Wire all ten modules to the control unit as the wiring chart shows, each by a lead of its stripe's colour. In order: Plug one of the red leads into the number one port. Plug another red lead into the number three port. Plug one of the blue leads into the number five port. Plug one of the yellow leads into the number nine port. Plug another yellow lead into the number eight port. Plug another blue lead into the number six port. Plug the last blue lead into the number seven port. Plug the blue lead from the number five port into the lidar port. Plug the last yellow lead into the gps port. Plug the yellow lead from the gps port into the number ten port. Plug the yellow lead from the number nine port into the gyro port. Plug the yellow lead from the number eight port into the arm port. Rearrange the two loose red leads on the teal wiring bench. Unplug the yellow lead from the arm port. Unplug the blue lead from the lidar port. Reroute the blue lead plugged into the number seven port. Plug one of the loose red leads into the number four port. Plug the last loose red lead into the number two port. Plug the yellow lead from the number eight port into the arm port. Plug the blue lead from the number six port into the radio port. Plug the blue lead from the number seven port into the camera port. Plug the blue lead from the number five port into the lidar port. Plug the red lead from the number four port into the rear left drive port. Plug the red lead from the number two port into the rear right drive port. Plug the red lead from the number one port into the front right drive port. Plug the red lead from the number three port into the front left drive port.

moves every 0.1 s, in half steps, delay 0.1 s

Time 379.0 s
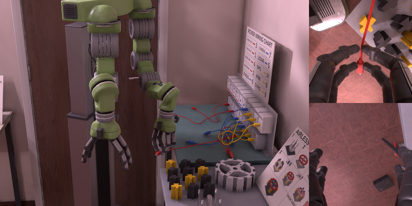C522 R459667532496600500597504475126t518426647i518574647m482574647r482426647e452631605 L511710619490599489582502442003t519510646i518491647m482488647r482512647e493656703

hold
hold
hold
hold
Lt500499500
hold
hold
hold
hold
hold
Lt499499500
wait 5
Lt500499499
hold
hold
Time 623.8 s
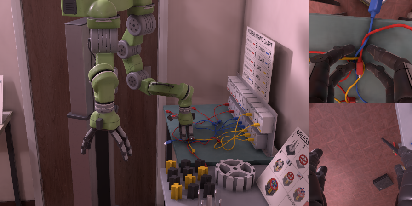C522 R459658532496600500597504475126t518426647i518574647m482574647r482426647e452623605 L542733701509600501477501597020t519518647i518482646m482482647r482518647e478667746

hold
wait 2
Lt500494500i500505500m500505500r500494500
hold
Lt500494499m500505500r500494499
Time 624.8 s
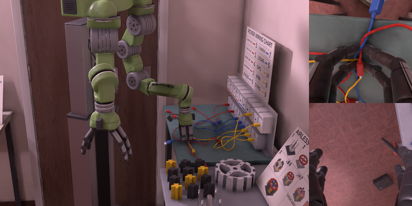C522 R459659532496600500597504475126t518426647i518574647m482574647r482426647e452623605 L542734701510600501477501597004t519509646i518489646m482487647r482513647e478667746

Lt500477487i500532480m500535479r500464478
hold
Lt499481490i500528484m500531482r500468482
Lt499482490i500527484r500469482
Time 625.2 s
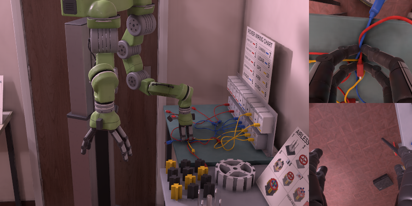C522 R459659532496600500597504475126t518426647i518574647m482574647r482426647e452623605 L542734701510600501477501597000t519507645i518491645m482489646r482511646e478667746

Li500526485m500530483r500469483
Lt499483491m500529484r500470484
Li500525486
Lr500471484
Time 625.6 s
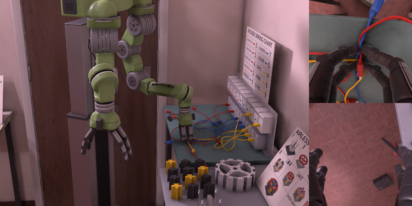C522 R459659532496600500597504475126t518426647i518574647m482574647r482426647e452623605 L542734701510600501477501597000t519507645i518491645m482489646r482511646e478667746

Lt499484491i500524486m500528484
L500498502m500528485
L500496502i500524487r500472485
L502492502
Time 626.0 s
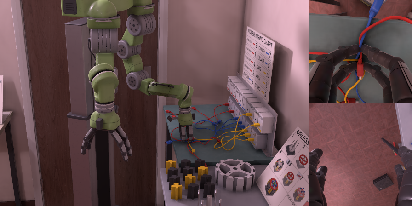C522 R459659532496600500597504475126t518426647i518574647m482574647r482426647e452623605 L542733701510600501477501597000t519507645i518491645m482489646r482511646e478667746

L502486502
L504478502
L504474504
L504472502
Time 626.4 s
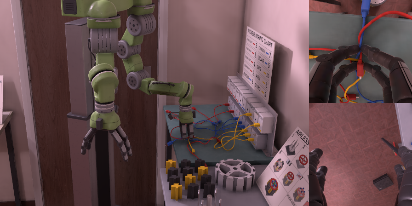C522 R459659532496600500597504475126t518426647i518574647m482574647r482426647e452623605 L543729701510600501477501597000t519507645i518491645m482489646r482511646e478666746

L506470502
L506474502
L504478502
L502484504
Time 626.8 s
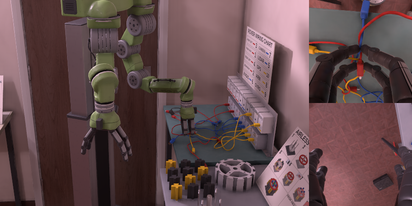C522 R459659532496600500597504475126t518426647i518574647m482574647r482426647e452623605 L544724701510600501477501597000t519507645i518491645m482489646r482511646e479665745

L502488504
L500494502
hold
hold
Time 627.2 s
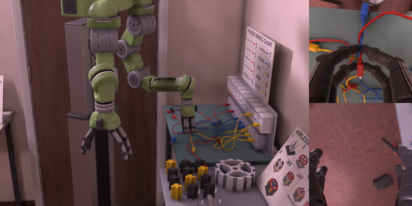C522 R459659532496600500597504475126t518426647i518574647m482574647r482426647e452623605 L545723701510600501477501597000t519507645i518491645m482489646r482511646e479664745

hold
Lt499486493i500521489m500525487r500474487
Lt499493497i500512495m500516493r500484493
Lt499501501i500501500m500504499r500496499
Lt499504501i500497501m500500501r500499500
